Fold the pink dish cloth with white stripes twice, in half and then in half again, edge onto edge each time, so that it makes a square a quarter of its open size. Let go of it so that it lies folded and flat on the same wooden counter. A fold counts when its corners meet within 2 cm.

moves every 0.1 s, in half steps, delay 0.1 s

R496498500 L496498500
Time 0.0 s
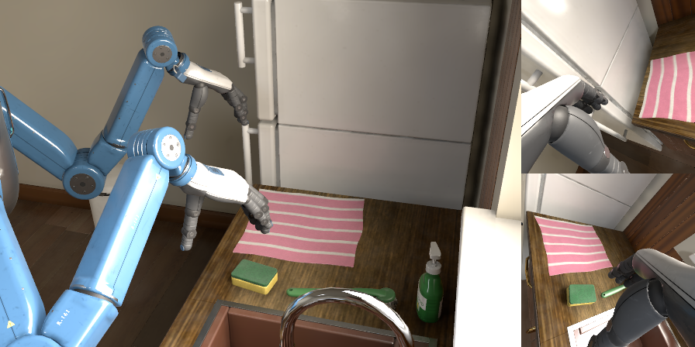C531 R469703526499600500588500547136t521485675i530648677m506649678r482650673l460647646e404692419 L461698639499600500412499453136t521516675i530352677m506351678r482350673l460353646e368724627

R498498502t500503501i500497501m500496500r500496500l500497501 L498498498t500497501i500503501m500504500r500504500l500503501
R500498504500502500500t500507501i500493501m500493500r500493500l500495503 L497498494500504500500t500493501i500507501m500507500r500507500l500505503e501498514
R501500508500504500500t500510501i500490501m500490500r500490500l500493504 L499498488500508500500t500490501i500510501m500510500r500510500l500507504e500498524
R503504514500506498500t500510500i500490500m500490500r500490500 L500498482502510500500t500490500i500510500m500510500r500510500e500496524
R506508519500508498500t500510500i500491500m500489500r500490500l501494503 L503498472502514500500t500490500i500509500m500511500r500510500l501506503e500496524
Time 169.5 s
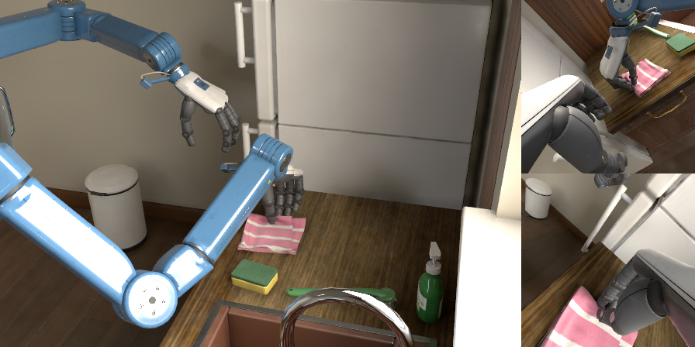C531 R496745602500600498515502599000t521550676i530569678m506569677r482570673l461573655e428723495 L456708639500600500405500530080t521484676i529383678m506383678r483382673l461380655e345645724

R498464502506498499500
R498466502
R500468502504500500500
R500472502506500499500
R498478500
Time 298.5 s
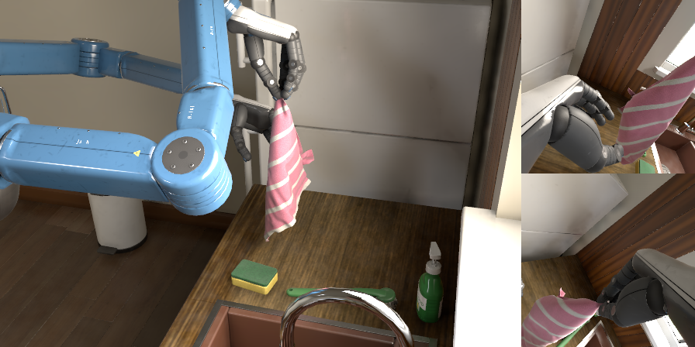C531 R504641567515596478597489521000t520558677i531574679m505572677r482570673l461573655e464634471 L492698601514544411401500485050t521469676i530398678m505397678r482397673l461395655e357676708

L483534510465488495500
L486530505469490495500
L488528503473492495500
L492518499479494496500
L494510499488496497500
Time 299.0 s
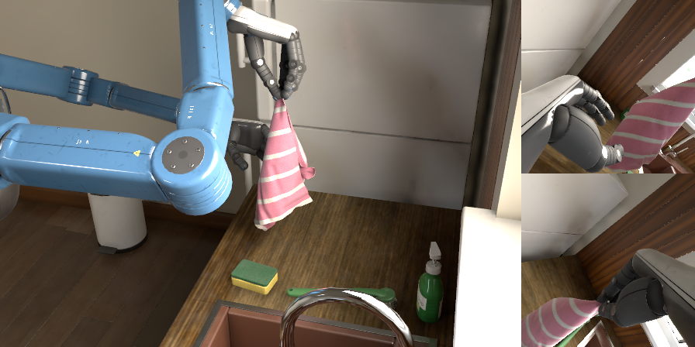C531 R504641567515596478597489521000t520558677i531574679m505572677r482570673l461573655e464634471 L490706603523518405403500476050t521469676i530398678m505397678r482397673l461395655e346698702

L496502498494498499500
hold
hold
hold
hold
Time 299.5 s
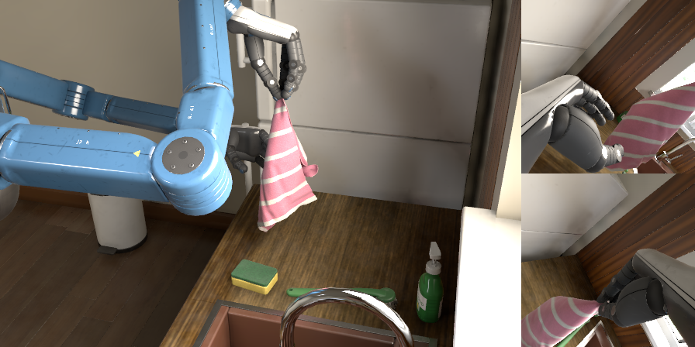C531 R504641567515596478597489521000t520558677i531574679m505572677r482570673l461573655e464634472 L490707603525514404403500475050t521469676i530398678m505397678r482397673l461395655e345702700

hold
hold
hold
hold
hold
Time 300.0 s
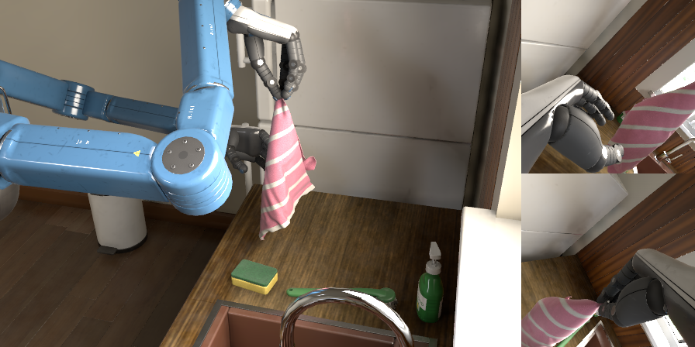C531 R504641567515596478597489521000t520558677i531574679m505572677r482570673l461573655e464634472 L490707603525514404403500475050t521469676i530398678m505397678r482397673l461395655e345702700

hold
hold
hold
hold
hold
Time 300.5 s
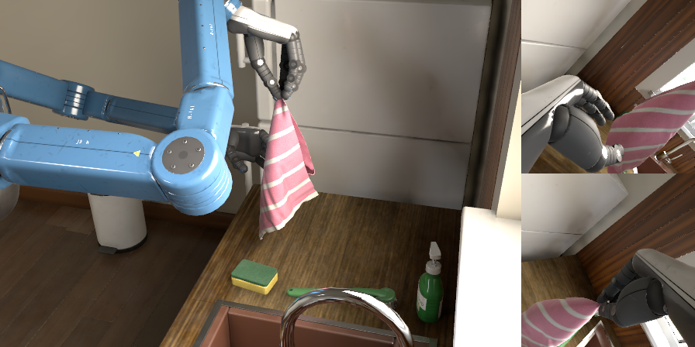C531 R504641567515596478597489521000t520558677i531574679m505572677r482570673l461573655e464634472 L490707603525514404403500475050t521469676i530398678m505397678r482397673l461395655e345702700

hold
hold
hold
hold
hold
